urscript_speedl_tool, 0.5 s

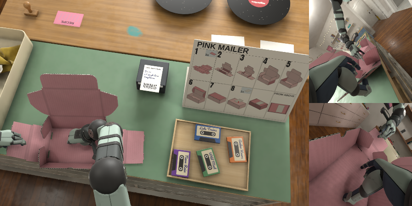R -278 1088 282, -1 100 1, -99 -1 10, 56, tips 14 -8 103, 13 84 105, 5 37 62, -8 34 55. L -487 1027 259, 29 96 3, -95 29 -10, 19, tips 14 -17 90, 14 -61 92, 5 -36 62, -8 -34 56. Base. Camera 1100, 1 92 38, 100 -1 0

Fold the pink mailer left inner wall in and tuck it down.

speedl(in_tool([0.000, 0.000, 0.000, 0.00, 0.00, 0.00]), a=5) # right
rq_move(124) # right
set_thumb([0.000, 0.000, 0.000]) # right
set_index([-0.001, -0.005, 0.001]) # right
set_middle([0.000, 0.000, 0.000]) # right
set_ring([0.000, 0.000, 0.000]) # right
speedl(in_tool([-0.022, -0.028, -0.013, -0.05, 0.02, 0.07]), a=5) # left
rq_move(197) # left
set_thumb([0.000, 0.000, 0.000]) # left
set_index([0.000, 0.000, 0.000]) # left
set_middle([0.000, 0.000, 0.000]) # left
set_ring([0.000, 0.000, 0.000]) # left
set_base([0.000, 0.000, 0.000])
